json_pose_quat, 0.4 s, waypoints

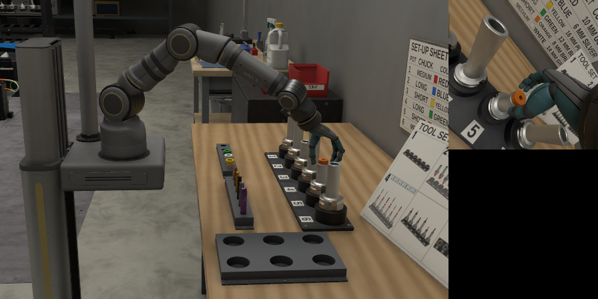R 616 -149 140, 0 0 -100, 100 10 0, 45, tips 13 11 105, 20 68 105, 5 71 105. Base. Camera 211 -1543 616, 9 95 -30, 100 -9 2
{"arm": {"position": [0.616, -0.149, 0.140], "rotation": [0.000, 0.672, 0.741, 0.001], "gripper": 0.045, "thumb": [0.013, 0.011, 0.105], "index": [0.020, 0.068, 0.105], "middle": [0.005, 0.071, 0.105]}, "base": [0.000, 0.000, 0.000]}

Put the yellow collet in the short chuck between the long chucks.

{"arm": {"position": [0.616, -0.149, 0.148], "rotation": [-0.001, 0.673, 0.740, 0.001], "index": [0.020, 0.068, 0.106], "middle": [0.005, 0.068, 0.105]}}
